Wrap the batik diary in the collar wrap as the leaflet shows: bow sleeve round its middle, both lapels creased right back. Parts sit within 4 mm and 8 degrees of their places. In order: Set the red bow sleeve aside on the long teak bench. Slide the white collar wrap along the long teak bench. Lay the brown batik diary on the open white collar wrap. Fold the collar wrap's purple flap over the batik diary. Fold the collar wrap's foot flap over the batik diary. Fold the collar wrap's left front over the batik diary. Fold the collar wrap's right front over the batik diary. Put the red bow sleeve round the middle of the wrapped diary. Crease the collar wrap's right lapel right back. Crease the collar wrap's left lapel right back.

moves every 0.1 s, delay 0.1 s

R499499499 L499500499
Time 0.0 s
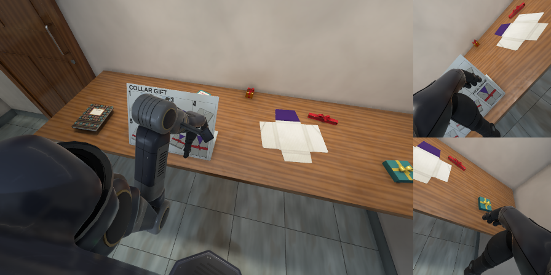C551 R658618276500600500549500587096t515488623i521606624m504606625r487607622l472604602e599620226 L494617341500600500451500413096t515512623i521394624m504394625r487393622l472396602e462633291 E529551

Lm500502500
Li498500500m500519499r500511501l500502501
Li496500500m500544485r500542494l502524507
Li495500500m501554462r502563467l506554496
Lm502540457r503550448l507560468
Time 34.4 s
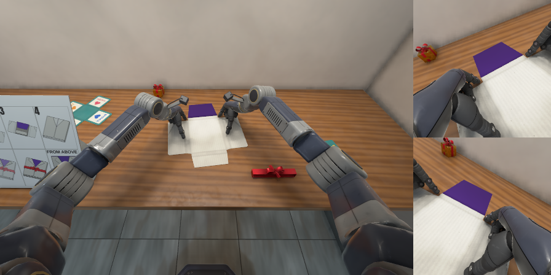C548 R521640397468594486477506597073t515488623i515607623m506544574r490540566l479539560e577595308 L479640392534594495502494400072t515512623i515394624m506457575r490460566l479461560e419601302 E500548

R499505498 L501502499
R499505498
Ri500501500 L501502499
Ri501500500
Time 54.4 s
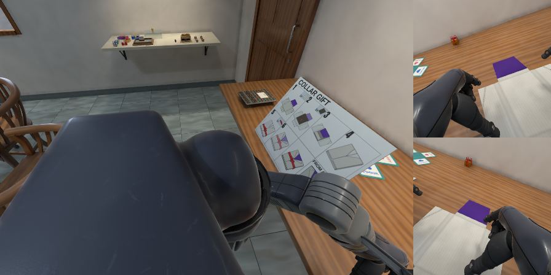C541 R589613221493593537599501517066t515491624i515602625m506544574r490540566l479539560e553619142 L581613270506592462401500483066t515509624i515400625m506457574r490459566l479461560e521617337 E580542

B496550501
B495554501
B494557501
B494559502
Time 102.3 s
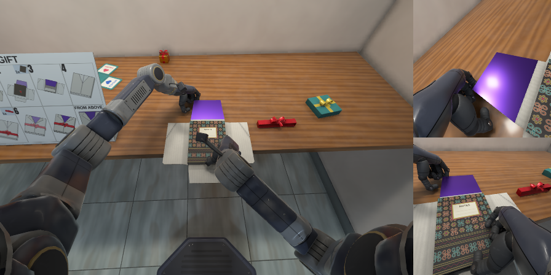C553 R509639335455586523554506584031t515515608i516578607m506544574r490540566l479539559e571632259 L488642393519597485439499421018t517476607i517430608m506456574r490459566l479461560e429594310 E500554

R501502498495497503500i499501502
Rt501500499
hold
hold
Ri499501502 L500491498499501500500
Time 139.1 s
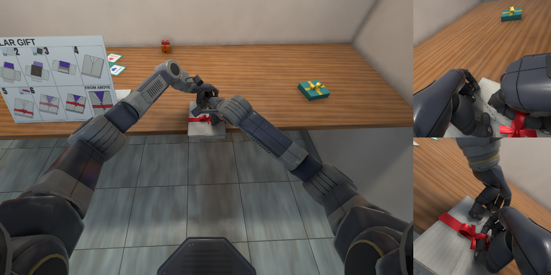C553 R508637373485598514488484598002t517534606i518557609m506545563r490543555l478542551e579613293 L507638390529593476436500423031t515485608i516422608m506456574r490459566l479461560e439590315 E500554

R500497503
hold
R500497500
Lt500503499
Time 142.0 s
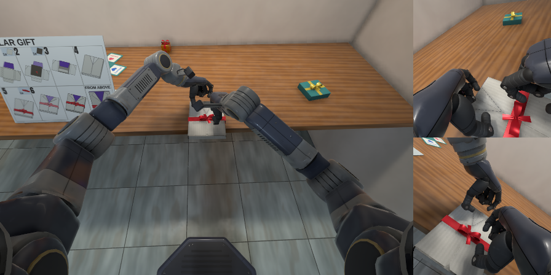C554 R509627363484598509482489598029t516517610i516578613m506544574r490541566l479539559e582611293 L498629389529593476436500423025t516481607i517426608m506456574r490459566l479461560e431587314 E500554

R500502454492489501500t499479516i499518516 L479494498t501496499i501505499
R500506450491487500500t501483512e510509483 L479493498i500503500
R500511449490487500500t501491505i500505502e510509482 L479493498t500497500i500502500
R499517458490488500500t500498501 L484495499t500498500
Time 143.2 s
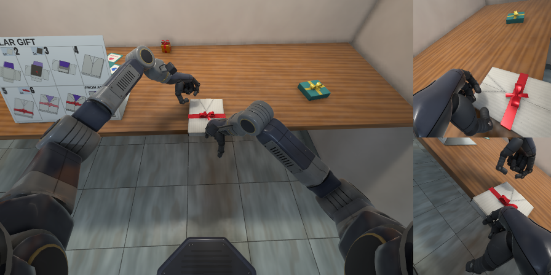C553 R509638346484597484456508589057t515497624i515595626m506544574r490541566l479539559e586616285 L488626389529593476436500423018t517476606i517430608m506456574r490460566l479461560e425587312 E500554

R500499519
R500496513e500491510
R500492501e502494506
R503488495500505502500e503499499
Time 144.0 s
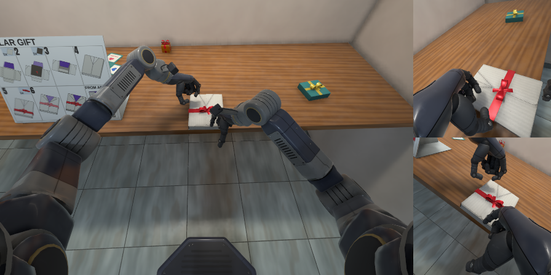C553 R514627352463592488491510599058t515497624i515596625m506544574r490541566l479539559e586616285 L492626384524592470435492424018t517476606i517430608m506456574r490460566l479461560e425587312 E500554

R519489517494532514500 L522498473490502508500
R517496518494530513500i500499500e496506495 L522498473490502508500e511489508
R513502517495526511500 L521499474490502508500
R508504512496519507500 L516499480492502506500
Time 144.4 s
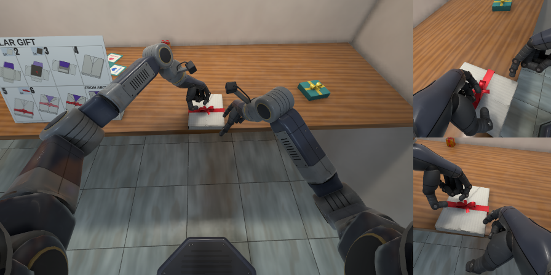C553 R520626360444583500530520593057t515497624i515595625m506544574r490541566l479539559e584619282 L500626373512589456435474429018t517476606i517430608m506456574r490460566l479461560e429583315 E500554

R503503504498509503500 L507499489496501503500
hold
L499499499
hold
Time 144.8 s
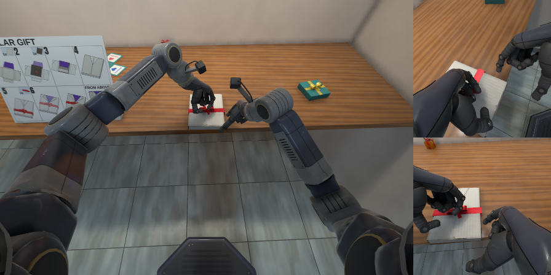C553 R520626360443582502534521592057t515497624i515595625m506544574r490541566l479539559e583620282 L501626371511588454435471429018t517476606i517430608m506456574r490460566l479461560e431582316 E500554

hold
hold
L500499500
hold
hold
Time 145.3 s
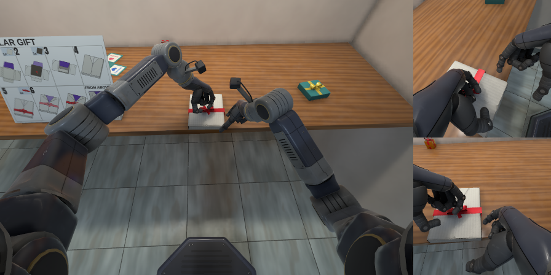C553 R520626360443582502533521592057t515497624i515595625m506544574r490541566l479539559e583620282 L501626372511588454435471429018t517476606i517430608m506456574r490460566l479461560e431582316 E500554

hold
B503500500
B511499501
B522499502
B533498502
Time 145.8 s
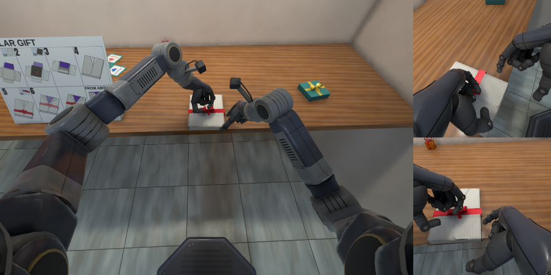C553 R520626361443582502533521592057t515497624i515595625m506544574r490541566l479539559e583620285 L501625373511588455435472429018t517476606i517430608m506456574r490460566l479461560e431582319 E500554

R500501503 B542498503
B546498503
B547498503
B545498503
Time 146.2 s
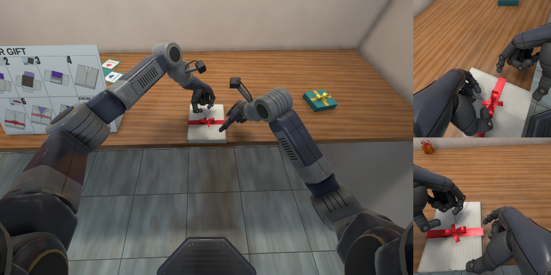C554 R520627361443582501533521592057t515497624i515595625m506544574r490541566l479539559e583619285 L501626372511588454435471429018t517476606i517430608m506456574r490460566l479461560e431582318 E500554

B540498503
L500499497 B531498503
B520499502
B509500501
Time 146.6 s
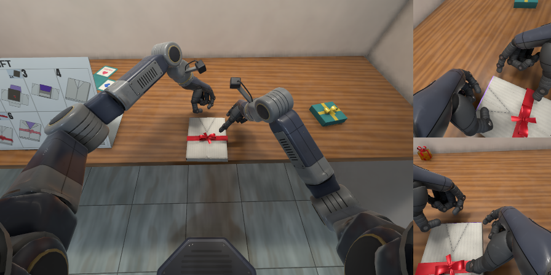C554 R520627360443582501533521592057t515497624i515595625m506544574r490541566l479539559e583620281 L501626371511588454435471429018t517476606i517430608m506456574r490460566l479461560e431582315 E500554

hold
hold
hold
hold
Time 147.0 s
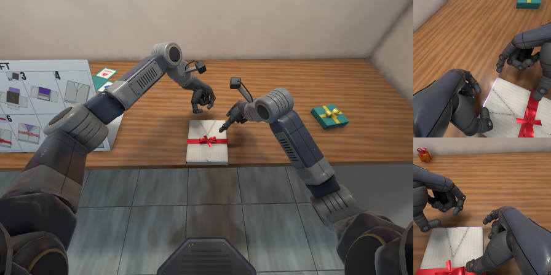C553 R520626361443582502533521592057t515497624i515595625m506544574r490541566l479539559e583620283 L501625372511588455435472429018t517476606i517430608m506456574r490460566l479461560e431582316 E500554

hold
hold
hold
R501510498t500503500i500495500 L501510496
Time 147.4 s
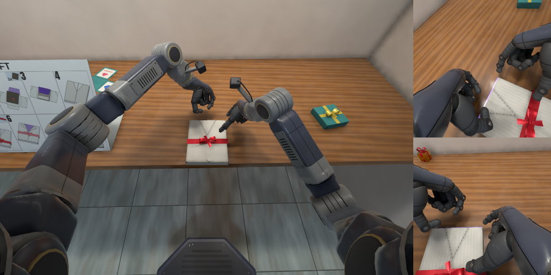C554 R520626361443582502533521592057t515497624i515595625m506544574r490541566l479539559e583620282 L501626372511588454435471429018t517476606i517430608m506456574r490460566l479461560e431582316 E500554

R501521497t500508498i500488490 L502522495
R500526497501501500500t500511492i500486486 L502527496500501500500
R498524498t500512485i500492487 L501524497
R497517498t500509486i500497493 L500514497
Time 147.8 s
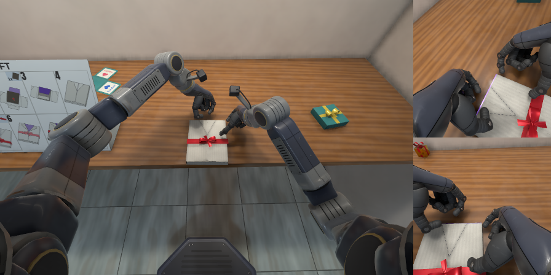C553 R520636360443582503534520592037t516510617i515580612m506544574r490541566l479539559e580624275 L502636370511588454434471430018t517476606i517430608m506456574r490460566l479461560e432587314 E500554

R497509499t500505498i500497497 L500505498
R497505499t500506502i501492496m500500497r500500498l500500498 L500504497
R497505499t500501498i500501500m499500500r500499500l500499500 L500506494
Rt499504495i500499499m499500500l500500499 L499505494
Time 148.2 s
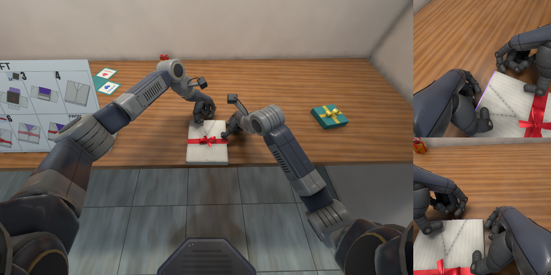C553 R520638360443582503534520592029t517516612i516574608m506544573r490541565l479539559e579625275 L502639370511588454435472430018t517476606i517430608m506456574r490460566l479461560e432589314 E500554

R497506500t499499496i500504500m500500502l500500501 L499502495
Rt498500498i500503500r500500501 L500499495i500501500
L500496496
Rt497499500 L500496496
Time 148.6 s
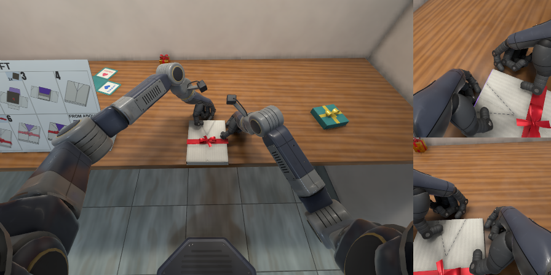C553 R519639360443582503534520592031t517515607i516579608m506544574r490540566l478539559e579625274 L502639368511588454435472430020t517476606i516428608m506456574r490460566l479461560e430590313 E500554

L501495496i500503499
Ri500499500 L500495496i500504499
L500495496
L500496498
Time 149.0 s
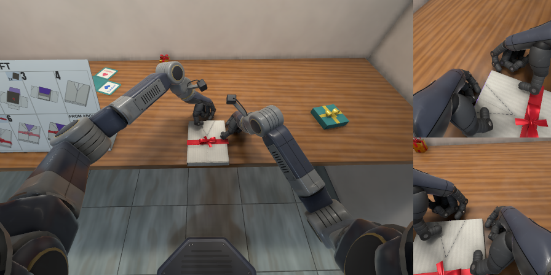C553 R519639360443582503534520592032t516515607i516579608m506544574r490540566l478539559e579625275 L502637367511588454435472430019t517476606i517430608m506456574r490460566l479461560e430590313 E500554

Rt497500500 L501496499i500502499
hold
hold
L500498499
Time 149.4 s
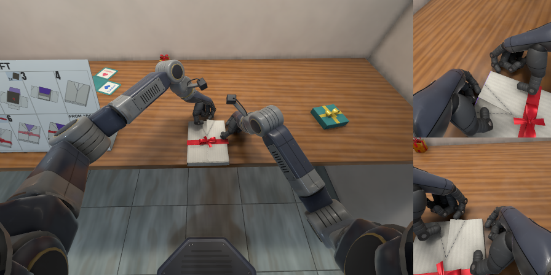C553 R519639360443582503534520592032t516515607i516579608m506544574r490540566l478539559e579625275 L502636367511588454435471430018t517476606i517430608m506456574r490460566l479461560e430589313 E500554

Rt497501500
hold
hold
hold
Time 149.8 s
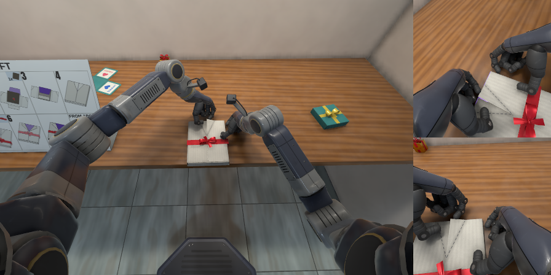C553 R519639360443582503534520592031t516515607i516579608m506544574r490540566l478539559e579625275 L502636367511588454435471430018t517476606i517430608m506456574r490460566l479461560e430589313 E500554

hold
Rt496500500 L499497497500498500500e496497500
L498495495500496500500
L500494496500496500500
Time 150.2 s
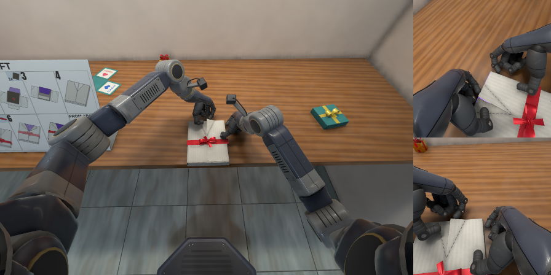C553 R519639360443582503534520592032t516515607i516579608m506544574r490540566l478539559e579625275 L502635367512588455437471428019t517476606i517429608m506456574r490460566l479461560e428589313 E500554

Rt496501500 L502494497
R500503499 L505494497
L506494496i500503499
L506495495
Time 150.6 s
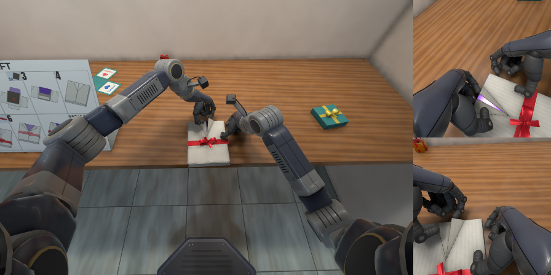C553 R519639360443582503534521592031t516515607i516579608m506544574r490540566l478539559e579625275 L503633366513588455438471427018t517476606i517430608m506456574r490460566l479461560e428588313 E500554

L506497495
Li500502500
hold
L500500499
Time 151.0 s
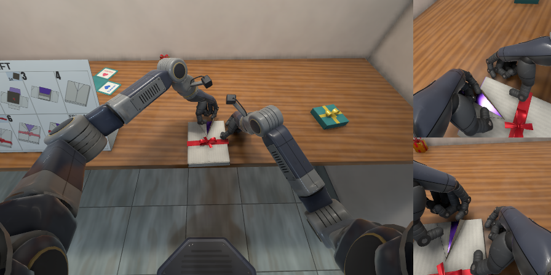C553 R519639360443582503534520592031t516515607i516579608m506544574r490540566l478539559e579625275 L505632365513588455438471427017t517476606i517432607m506456574r490460566l479461560e428588313 E500554

Rt496501501 Li500499500
L499499500
L496500504500499500500
L493501508500498500500
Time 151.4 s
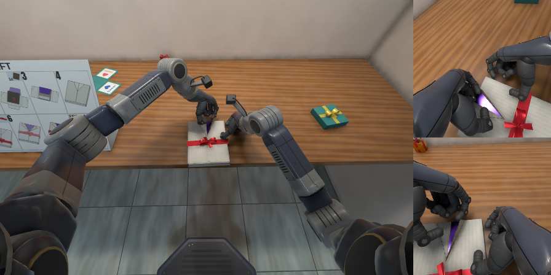C553 R519639360443582503534520592031t515515608i516579608m506544574r490540566l478539559e579625275 L505632365513588455438471427018t517476606i517431607m506456574r490460566l479461560e428588313 E500554

L492503509502498499500
L491506506503498498500i500499500
L486508497504498498500
L484508489504498498500
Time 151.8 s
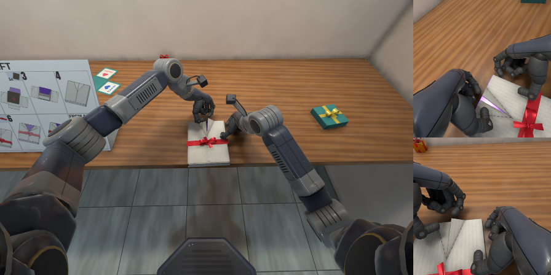C553 R519639360443582503534521592031t516515608i516579608m506544574r490540566l478539559e579625275 L501634368516589458440474424018t517476606i517430607m506456574r490460566l479461560e425591311 E500554

L492506486
L502503488e494503496
L507499492
L508495494
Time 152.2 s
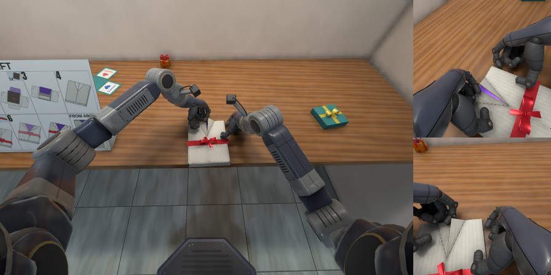C553 R519639360443582503534520592031t515515608i516579608m506544574r490540566l478539559e580625275 L499636363518590460441478423018t517476606i517430607m506456574r490460566l479461560e420593308 E500554

Rt497501500 L509493495
L509493496
L510494496
Rt497501501 L511496495
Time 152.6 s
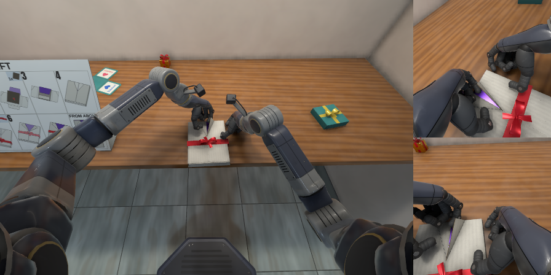C553 R519639360443582503534521592031t515515607i516579608m506544574r490540566l478539559e580625275 L503634361518590460441477423018t517476606i517430607m506456574r490460566l479461560e422592309 E500554

L511499495i500500501
L510503496501500499500
L507507497505495498500
L505509498510490497500
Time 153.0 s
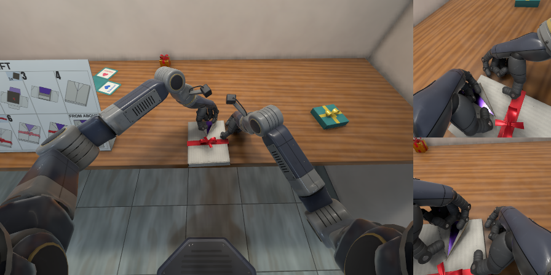C553 R519639360443582503534520592031t516515608i516579608m506544574r490540566l478539559e579625275 L507634360519590462441479422018t517476606i517430608m506456574r490460566l479461560e422594308 E500554

L502507499512489496500e486514485
L501504500512489496500e488512486
Rt498500501 L500502501507493497500i499499500
L500501500502498499500
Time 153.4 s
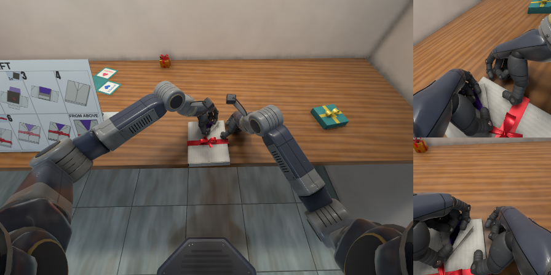C553 R519639361443582503534520592031t515515608i516579608m506544574r490540566l478539559e580625275 L508637361529594482455497411018t517476606i517431607m506456574r490460566l479461560e417599302 E500554

hold
L501501499i499498501
hold
hold
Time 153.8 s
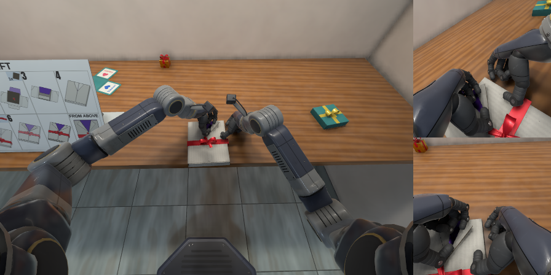C553 R519639361443582503534520592031t516515608i516579608m506544574r490540566l478539559e580625275 L508637361529594482455497411018t517476606i517431607m506456574r490460566l479461560e417599302 E500554

hold
Li499498501
Rt497500500
L502500503501500500500
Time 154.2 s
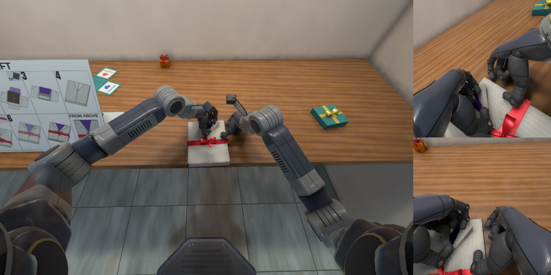C553 R519639361443582503534520592031t516515608i516579608m506544574r490540566l478539559e580625275 L508637361529594482455497411018t517476606i517430607m506456574r490460566l479461560e417599302 E500554

L505500509503499499500i499498501
L507500513504498498500i499498501
L507501514504498498500
L505504510
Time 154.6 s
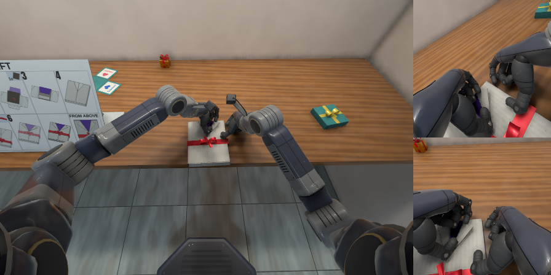C553 R519639360443582503534520592031t516515607i516579608m506544574r490540566l478539559e579625275 L510637365531594486456501410019t517476606i517429608m506456574r490460566l479461560e420600303 E500554

L503510504501499499500
L501514501i500501499
Rt497500501 L500520500
L500521500i500501499
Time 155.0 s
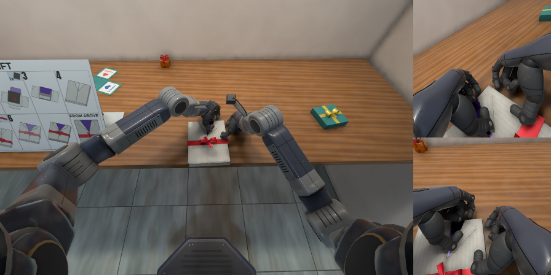C553 R519639361443582503534520592030t515516607i516579608m506544574r490540566l478539559e580625276 L512639368533594488457504410019t519476604i517429608m506456574r490460566l479461560e421601304 E500554

L501522499t497501504i500501500
Rt498498501 L502522500t496502505
Lt495502505
Rt499497501 Lt494503506
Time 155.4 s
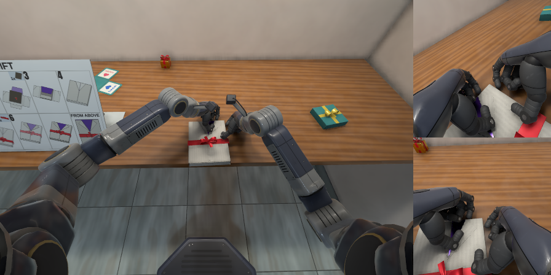C553 R519639362443582503534520592029t515517607i516579608m506544574r490540566l478539559e580625277 L511639369533593488457503410017t520475603i517430608m506456574r490460566l479461560e421601305 E500554

Lt493503506
Rt499496501 L502522500501500501500t492503507
Lt491503507
Lt491504507
Lt491504508
L501523500t491504508
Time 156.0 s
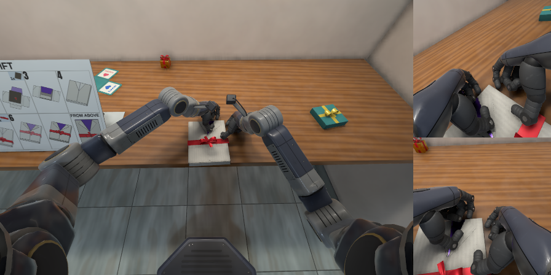C553 R519639362443582503534520592031t516515608i516579608m506544574r490540566l478539559e580625277 L512639369533594488457503410018t519476604i517430608m506456574r490460566l479461560e421601305 E500554

Lt490504508
Lt490503507
hold
Lt491503506
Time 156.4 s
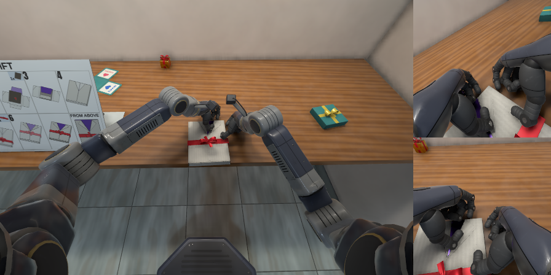C553 R519639362443582503534520592031t516515608i516579608m506544574r490540566l478539559e580625277 L512638369533594488457503410018t517476605i517430608m506456574r490460566l479461560e421601305 E500554

L499517499t491503506e499504496
L499507499e497499499
R503497501 L499495500
R509487500 L499484500
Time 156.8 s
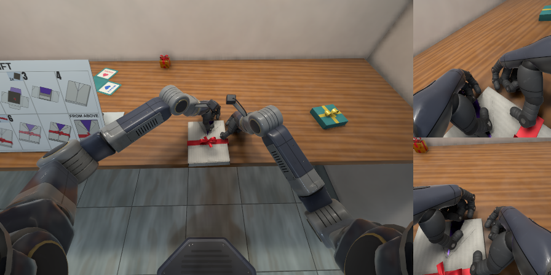C553 R519639361443582502534521592033t516513608i516579608m506544574r490540566l478539559e579625275 L512637367532594487457502410019t513476609i517430608m506456574r490460566l479461560e420599305 E500554

R509478507e510489514 L492477497500494498500
R503475517t501502499e509481526 L484478492497485495500t504499498
R496480522500492499500 L474485488494476493500t507498496
R490488520499478497500 L465493486491471492500t507498496
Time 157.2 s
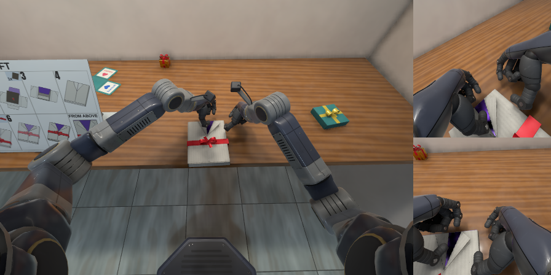C553 R521630367444583500530520593032t515514607i516579608m506544574r490540566l478539559e583618284 L505629365540591490477500403020t513478609i517430608m506456574r490460566l479461560e415600300 E500554

R483493515499467495500 L460499485490468491500e483520471
R475495510499459493500 L460503484490467491500
R469498504499455493500 L465508485491470493500
R467501500498455493500 L471513488492474494500
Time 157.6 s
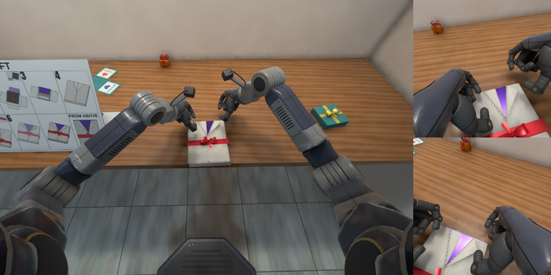C553 R512628371462587469476523594031t515515607i516579608m506544574r490540566l478539559e581604301 L489629359554584501523486404019t516477606i517430608m506456574r490460566l479461560e410610287 E500554

R472505498499458494500 L482512492494483496500
R478509497499463495500 L493506496497493498500
R487509497500476496500
R495504498501490498500
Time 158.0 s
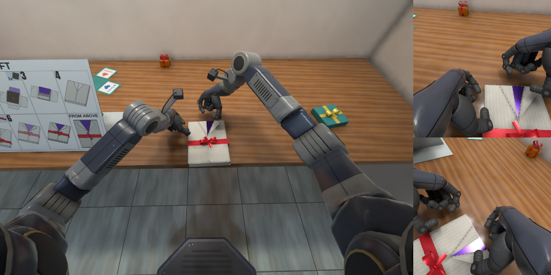C554 R503631369490588454434529569031t515515607i516579608m506544574r490540566l478539559e568593312 L485632357557582505537479410019t516477606i517430608m506456574r490460566l479461560e411614282 E500554

hold
hold
hold
hold
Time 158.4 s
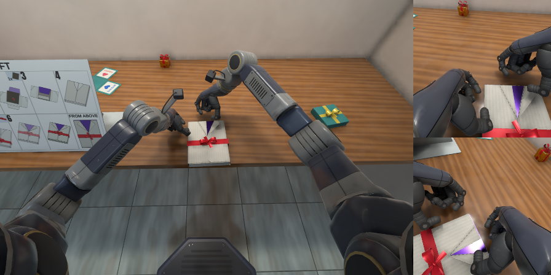C553 R503632369491588454433528568031t515515607i516579608m506544574r490540566l478539559e568593312 L485632357557582504537479409019t516477606i517430608m506456574r490460566l479461560e411614282 E500554

hold
R501502499 L500500499
hold
L500500499
hold
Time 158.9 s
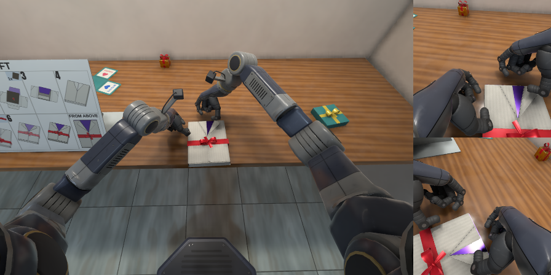C553 R503632369491588454433528568031t515515607i516579608m506544574r490540566l478539559e568593312 L485632358557582504537479409019t516477606i517430608m506456574r490460566l479461560e411614282 E500554

hold
R501510498t501505499i501495499 L500505500t500505500i500494500e499499500
R501519497 L501510500t499508501i499491500
R501515498i501495500 L502512500
Rt500504500i500495501 L504511499
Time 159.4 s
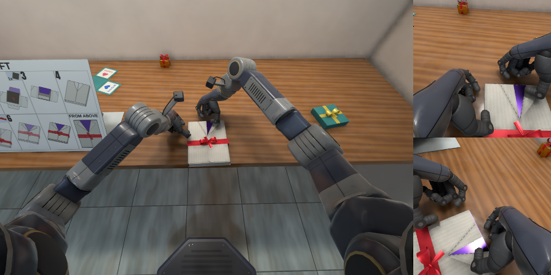C553 R504638369491588454433529568024t516520606i517573607m506544574r490540566l478539559e568596310 L485637358557582504537479409030t516484607i516421608m506456574r490460566l479461560e411615281 E500554

Rt500503500 L504508499
R500499498i500498500 L504506499
R500503496t501502500 L503506499
R501506494t500499500i500498499m500500499 L502505499
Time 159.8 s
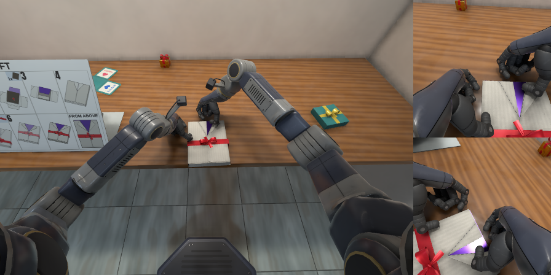C553 R503638368491588454433529568019t516523606i517570608m506544574r490540566l478539559e568596310 L487639358557582504537479409031t516485607i516421608m506456574r490460566l479461560e412616280 E500554

R501505494t500502499i500496498m500500497r500500498l501500498e503501499 L501504499
R501502495t500501500i500501500m500499500r500501500l501500500
R501499495499499500500i500501501m500500501 Lt499501501
R500497495r500500501l500500501
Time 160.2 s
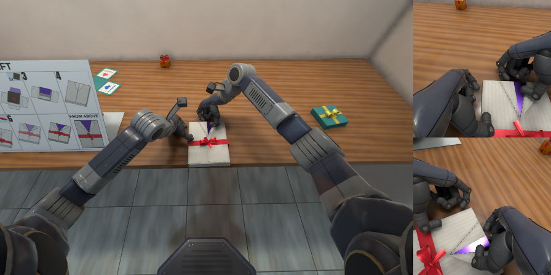C553 R504639367491588454433528568018t517524606i517571607m506543574r490541566l479539559e569597310 L487640358557582504537479409032t517485607i516421608m506456574r490460566l479461560e412617280 E500554

R499497495 Lt498500501
R499497495
R500496496i500497500
R500496496 Lt497500501
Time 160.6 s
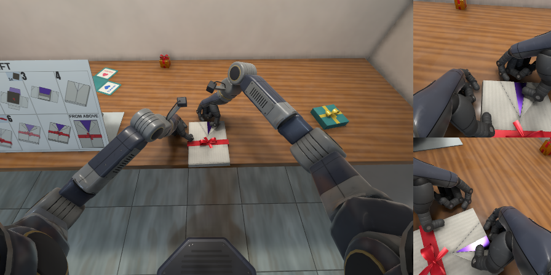C553 R504638366491588454433529568019t517524606i516573609m506544574r490540566l479539559e570597310 L487640358557582504537479409032t517485607i516421608m506456574r490460566l479461560e412617280 E500554

R499496497i501495499
R499496498
hold
Ri501496498 Lt496499500
